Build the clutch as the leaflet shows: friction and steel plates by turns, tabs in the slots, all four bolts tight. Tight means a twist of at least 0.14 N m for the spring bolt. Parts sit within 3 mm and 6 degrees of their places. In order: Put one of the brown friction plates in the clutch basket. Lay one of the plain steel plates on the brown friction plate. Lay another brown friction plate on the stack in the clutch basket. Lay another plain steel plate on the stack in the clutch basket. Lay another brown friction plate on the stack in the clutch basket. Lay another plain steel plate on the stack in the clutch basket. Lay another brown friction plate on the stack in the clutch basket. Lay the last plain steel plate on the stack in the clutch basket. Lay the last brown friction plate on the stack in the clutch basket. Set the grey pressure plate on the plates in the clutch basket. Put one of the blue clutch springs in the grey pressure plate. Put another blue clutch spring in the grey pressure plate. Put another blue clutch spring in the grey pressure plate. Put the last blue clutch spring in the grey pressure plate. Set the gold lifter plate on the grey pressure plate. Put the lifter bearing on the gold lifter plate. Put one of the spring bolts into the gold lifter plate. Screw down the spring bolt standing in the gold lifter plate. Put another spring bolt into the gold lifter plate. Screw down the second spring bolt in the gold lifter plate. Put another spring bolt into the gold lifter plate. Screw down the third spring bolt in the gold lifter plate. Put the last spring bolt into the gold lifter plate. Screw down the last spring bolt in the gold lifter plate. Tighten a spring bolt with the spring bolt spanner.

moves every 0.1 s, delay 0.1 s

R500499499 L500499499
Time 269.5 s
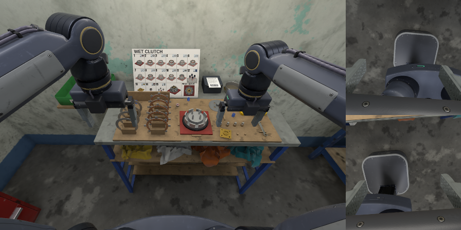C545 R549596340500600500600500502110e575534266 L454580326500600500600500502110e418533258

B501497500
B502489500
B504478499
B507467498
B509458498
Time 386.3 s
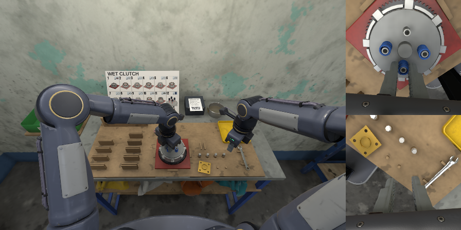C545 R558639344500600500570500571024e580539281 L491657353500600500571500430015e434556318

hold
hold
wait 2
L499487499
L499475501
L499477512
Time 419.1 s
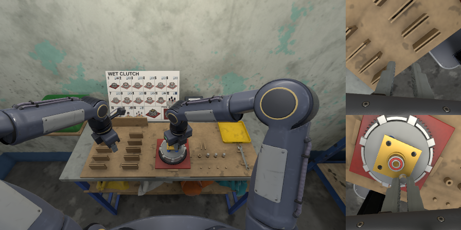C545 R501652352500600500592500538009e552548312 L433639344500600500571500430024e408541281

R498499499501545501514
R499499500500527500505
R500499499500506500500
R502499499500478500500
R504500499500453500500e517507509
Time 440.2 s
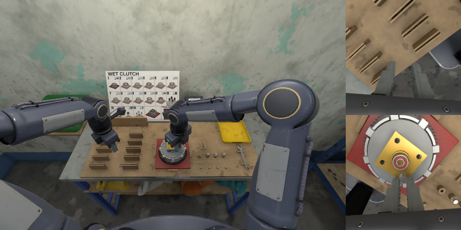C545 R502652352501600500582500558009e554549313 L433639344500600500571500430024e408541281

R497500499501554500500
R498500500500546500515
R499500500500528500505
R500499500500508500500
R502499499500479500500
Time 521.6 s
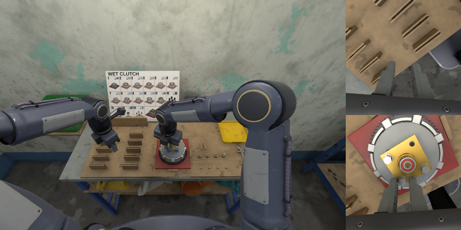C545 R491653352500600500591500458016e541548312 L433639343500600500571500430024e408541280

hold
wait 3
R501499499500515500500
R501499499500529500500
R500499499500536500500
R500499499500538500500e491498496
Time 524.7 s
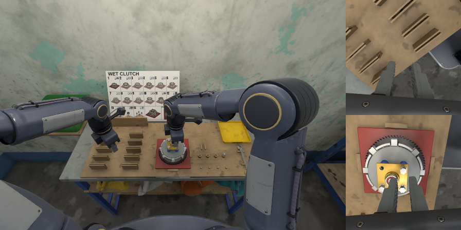C545 R501645353500600500515500401016e540542303 L433639344500600500571500430024e408541281

R562517499500490500500
R561518499500489500500
R562519499500489500500e533504501
R561519499500490500500e532506501
R563519499500490499500e531507501
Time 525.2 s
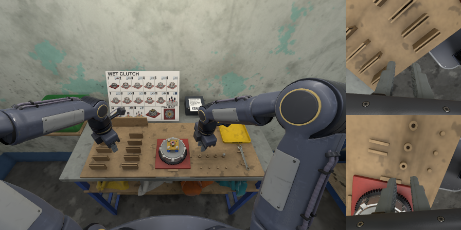C545 R533654353499600500533500406020e557541302 L433639344500600500571500430024e408541281

R559518499500490499500
R554517499500490500500
R543516499500492500500
R528513499501495499500
R514509499
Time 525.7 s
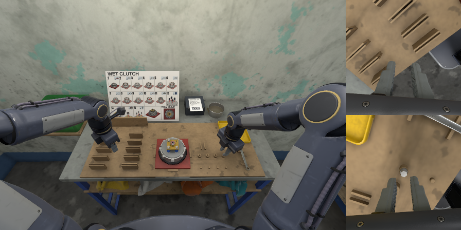C545 R559664353499600500548500412020e571545302 L433639344500600500571500430024e408541280

R505504499
R501500499500500500500
hold
hold
R499506502
R497512504500500500480
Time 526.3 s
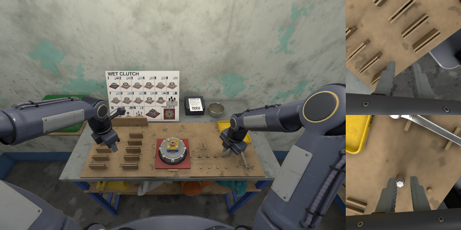C545 R562665353500600500549500413020e572546303 L433639344500600500571500430024e408541280

R498511503
hold
hold
R500499499
hold
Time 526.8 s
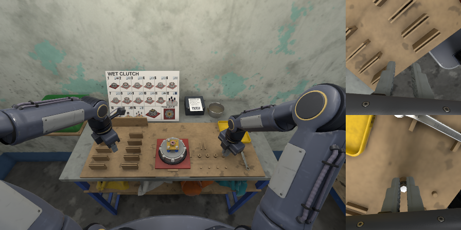C545 R561669354500600500549500413009e571549306 L433639344500600500571500430024e408541280

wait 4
R499499499
hold
hold
R499484500
R498469500500499500500
R490460501500494500500
R480462502500488500500
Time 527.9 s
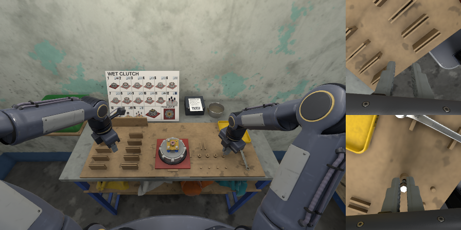C545 R561663354500600500550500413009e571546303 L433639343500600500571500430024e408541280

R468471505500481500500
R460482506500476500500
R455489507500473500500
R456493507500473500500
R456495506500472500500
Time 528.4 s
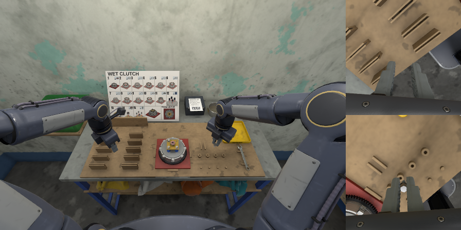C545 R546651357500600500573500432009e567543300 L433639344500600500571500430024e408541281

R458495506500472500500
R457495506500472501500
R457496507500472501500e487510518
R457496507500473500500e486511519
R456496507501473500500
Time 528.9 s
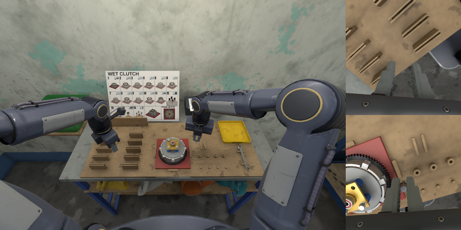C545 R524648361500600500597500475009e560546308 L433639344500600500571500430024e408541280

R459496506501475500500
R463498505500477500500
R473501504500483500500
R483504502500490501500
R492503500501495501500
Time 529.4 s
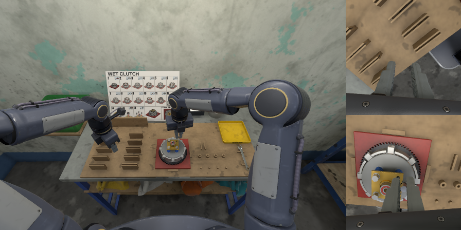C545 R502647364500600500597500522009e551552316 L433640343500600500571500430024e408541280

R498501499
R501499499500500500500
hold
hold
hold
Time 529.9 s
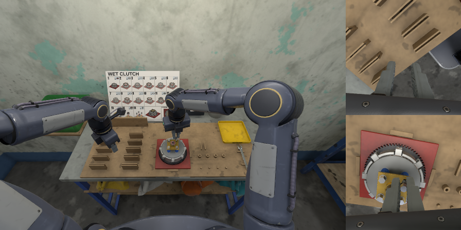C545 R500648365500600500596500526009e550553317 L433640343500600500571500430024e408541280

hold
R501501498
R502503498
R502505498
R501507498
R501507498
R501506499
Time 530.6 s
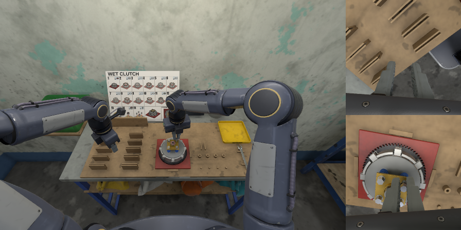C545 R500650364500600500596500526009e550553317 L433640343500600500571500430024e408541281

R501504499
hold
hold
R502501499500524500500
R504501499500549500500
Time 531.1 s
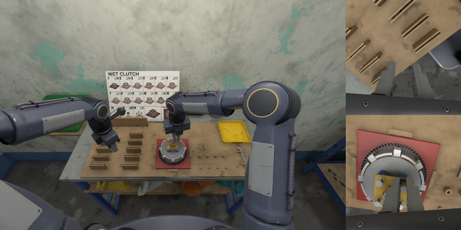C545 R500652364500600500597500523009e550554318 L433640344500600500571500430024e408541281

R504501499500561500500
R504501498500562500500e487494492
R504501497500562500500e487494492
R503501496500562500500e485493491
R502501496500562500500e483493491
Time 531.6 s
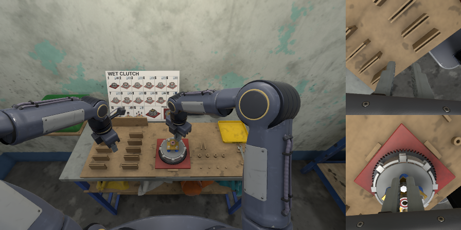C545 R502652364500600500574500433009e544550314 L433639344500600500571500430024e408541281

R502501495500562500500e482494491
R501501495500556500500e483495491
R500501496500547500514e485496493
R500501497500528500505
R500501499500507500500
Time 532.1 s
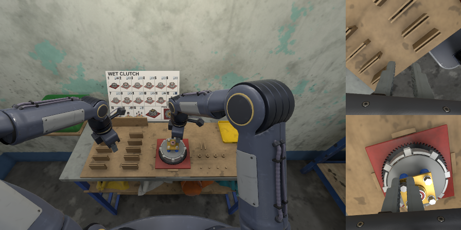C545 R503652362500600500478500402009e536546309 L433639344500600500571500430024e408541281

R500501500500478500500
R501499502500453500500
R501499502501441500500
R500499503501438500500
R498499502500437500500
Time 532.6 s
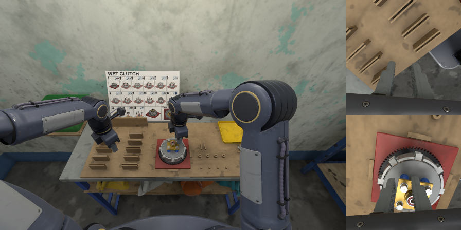C545 R502652363500600500539501408022e539548311 L433639343500600500571500430024e408541280

R498499502500439500500
R497500501500438500500e516511512
R497500500500439500500
R497499500500445500500
R498499499501455500486
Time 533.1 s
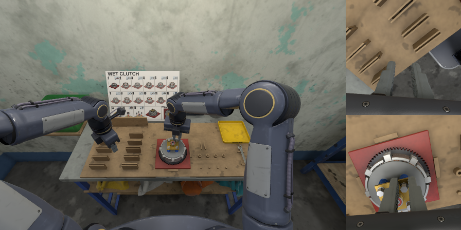C545 R501652364500600500599500483014e548552316 L433639343500600500571500430024e408541280

R499499499500472500500
R500500498500493500500
R502499499500523500500
R503499499500547500500
R504499499500560500500e488493493
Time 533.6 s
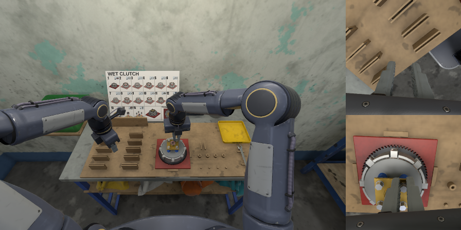C545 R501652364500600500600500504009e549553317 L433639343500600500571500430024e408541280

R504499498500562500500e488493493
R504499497500562500500e487492492
R503499496500561500500e485492491
R502499496500562500500
R502499495500561500500
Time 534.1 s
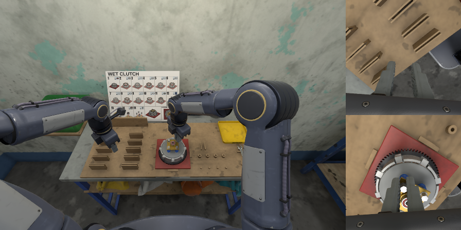C545 R502652363500600500548500412009e542549313 L433640344500600500571500430024e408541281

R501499496500555500500
R500499496500546500515
R500499497500528500505
R500499499500507500500
R501499501500478500500
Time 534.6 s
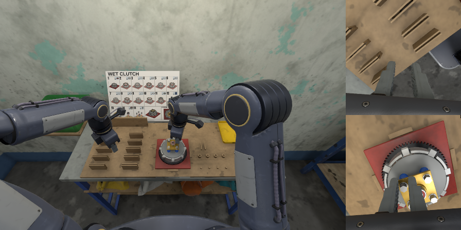C545 R502652362500600500475500403021e535546308 L433640343500600500571500430024e408541281

R501500502500453500500
R501500503501440500500
R500499502501438500500e520508512
R499499502500438500500
R498499502500437500500
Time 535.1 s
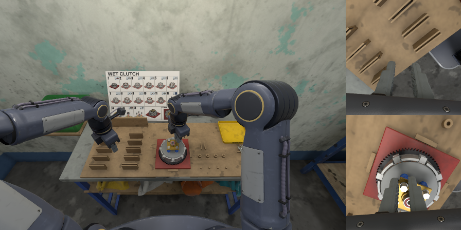C545 R502652363500600500558500419014e541548312 L433640344500600500571500430024e408541281

R498500501500438500500
R497499500500439500500
R497499500500445500500
R498499499500454500486
R499500499500472500500
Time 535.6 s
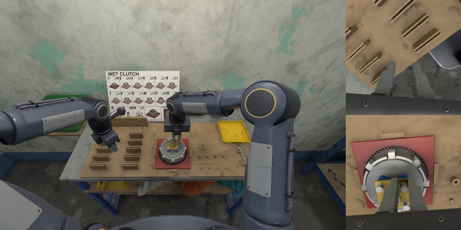C545 R500652364500600500600500502014e549553317 L433640343500600500571500430024e408541280

hold
hold
hold
hold
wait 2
R502499499500524500500
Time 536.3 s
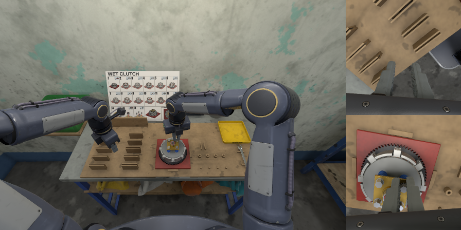C545 R500652364500600500597500526009e550554318 L433640343500600500571500430024e408541280

R504499499500549500500e492494494
R504499498500560500500e489493492
R504499497500562500500e487492491
R503499496500562500500e485492491
R503499496500563500500e485492491
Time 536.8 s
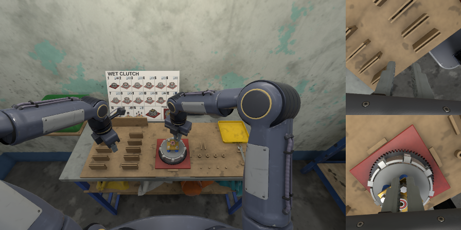C545 R502652364500600500581500442009e545551315 L433639343500600500571500430024e408541280

R502499495500562500500
R501499495500561500500
R500499495500555500500
R500499496500546500514
R499499497500527500505
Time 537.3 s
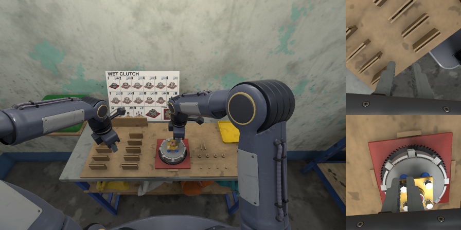C545 R503652362500600500490500401009e537547309 L433639343500600500571500430024e408541280

R500499499500507500500
R500499501500478500500
R501500502500453500500
R501500503500440500500
R500499503500438500500e520508512
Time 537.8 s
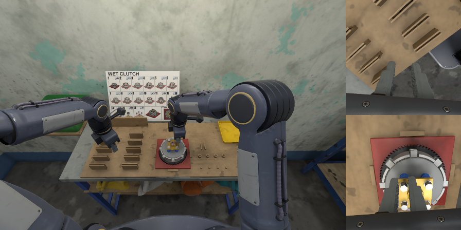C545 R502652363500600500518500402014e537547310 L433640344500600500571500430024e408541280

R499499502500438500500
R498499502500438500500
R498500501500438500500
R497500500500439500500
R497499499500446500500
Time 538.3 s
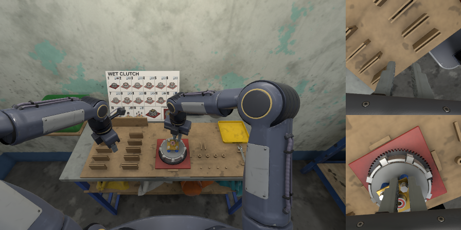C545 R501652364500600500596500473014e546551315 L433640343500600500571500430024e408541280

R498499499500455500486
R499499499500472500500
R500500499500493500500
R502499499500522500500e498499499
R503500499500547500500
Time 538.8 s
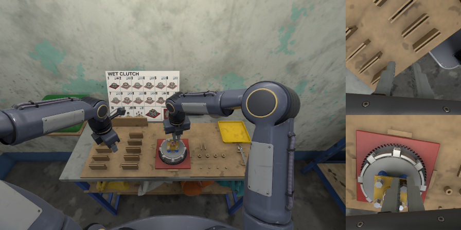C545 R500652364500600500597500525010e549554318 L433639343500600500571500430024e408541280

R504500498500560501500
R504500498500563501500
R504500497500563500500
R503499496500561500500
R502499496500561500500
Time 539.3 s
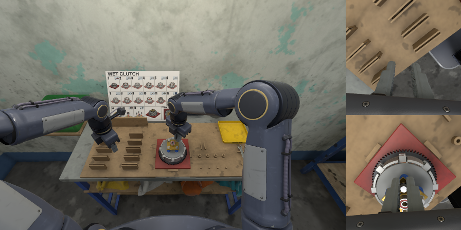C545 R502652364500600500566500425009e544550314 L433639344500600500571500430024e408541281

R501499495500560500500e485494491
R501499496500555500500e486496492
R500499496500546500514e488497494
R500499497500527500505
R500499499500507500500
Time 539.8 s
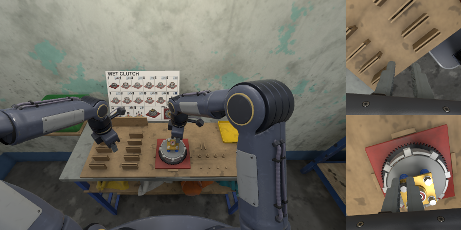C545 R503652362500600500483500401009e536546309 L433639344500600500571500430024e408541280

R500499501500477500500
R501500502500453500500
R501500502500440500500
R500499503501439500500
R499499503501438500500
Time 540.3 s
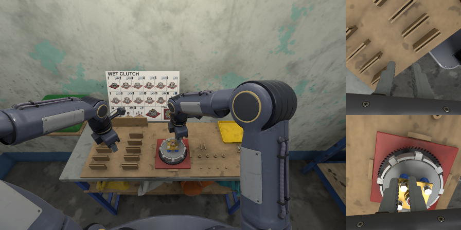C545 R502652363500600500539500408014e540548311 L433639343500600500571500430024e408541280

R498499502500438500500
R498500501500439500500
R497500500500439500500e516511512
R498499499500445500500
R498499499500455500486
